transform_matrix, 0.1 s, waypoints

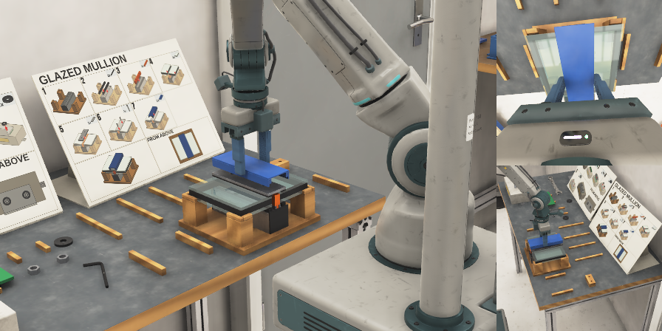R 496 -48 979, 0 -1 -100, 1 -100 1, 54. Base. Camera -608 947 1558, 70 -62 -36, -67 -74 -3
matrix: 1.000 0.012 0.002 0.496 0.012 -1.000 -0.005 -0.048 0.001 0.005 -1.000 0.979; gripper: 0.054
base: 0.000 0.000 0.000

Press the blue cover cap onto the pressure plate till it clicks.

matrix: 1.000 0.004 -0.001 0.497 0.004 -1.000 -0.003 -0.046 -0.001 0.003 -1.000 0.974; gripper: 0.044
base: 0.000 0.000 0.001
